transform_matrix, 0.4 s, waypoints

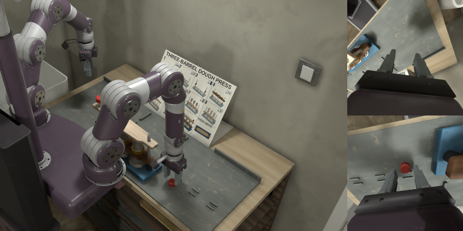R 337 -253 52, 0 0 -100, 5 100 0, 44. L 456 329 241, -1 0 -100, 79 62 -1, 50. Base. Camera -467 -836 1226, 61 45 -65, 62 -78 4
right matrix: -0.999 0.049 -0.003 0.337 0.049 0.999 -0.003 -0.253 0.003 -0.003 -1.000 0.052; gripper: 0.044
left matrix: -0.616 0.788 -0.006 0.456 0.788 0.616 -0.002 0.329 0.002 -0.006 -1.000 0.241; gripper: 0.050
base: 0.000 0.000 0.000

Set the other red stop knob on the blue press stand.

right matrix: -0.999 0.049 -0.003 0.338 0.049 0.999 -0.003 -0.253 0.003 -0.003 -1.000 0.044; gripper: 0.047
left matrix: -0.616 0.787 -0.006 0.456 0.788 0.616 -0.003 0.329 0.002 -0.007 -1.000 0.241
